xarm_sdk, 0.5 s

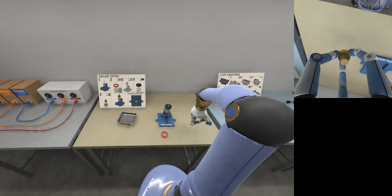R 445 -193 942, 10 -11 -99, 34 94 -7, 25, tips 0 -18 145, 21 11 146, -17 9 145. Base. Camera 25 149 1492, 78 -2 -63, -3 -100 0
arm.set_servo_cartesian([445.5, -193.2, 942.4, -175.7, 7.3, 160.5])
arm.set_gripper_position(147)
arm.move_thumb(0.0, -18.2, 145.4)
arm.move_index(20.6, 11.2, 146.3)
arm.move_middle(-17.3, 8.7, 145.3)
base.move(0.0, 0.0, 0.0)

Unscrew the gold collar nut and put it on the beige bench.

arm.set_servo_cartesian([460.9, -158.5, 872.8, -179.8, 0.1, 163.6])
arm.set_gripper_position(60)
arm.move_thumb(-2.0, 2.0, 135.2)
arm.move_index(-0.6, -0.9, 135.1)
arm.move_middle(7.7, -7.4, 128.3)
